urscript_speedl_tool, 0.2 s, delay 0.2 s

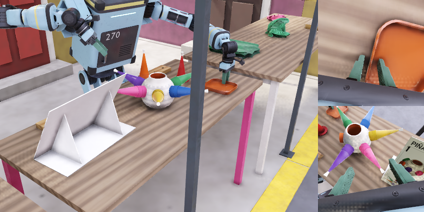R -251 480 1468, 65 76 -1, 13 -12 -98, 80. L 402 777 1822, -1 100 1, -60 0 -80, 30. Base. Camera 797, 0 46 89, 100 0 0

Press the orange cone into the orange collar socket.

speedl(in_tool([0.000, 0.000, 0.000, 0.00, 0.00, 0.00]), a=5) # right
rq_move(70) # right
speedl(in_tool([-0.002, 0.000, -0.089, -0.03, 0.01, 0.00]), a=5) # left
rq_move(184) # left
set_base([0.000, 0.000, 0.00])
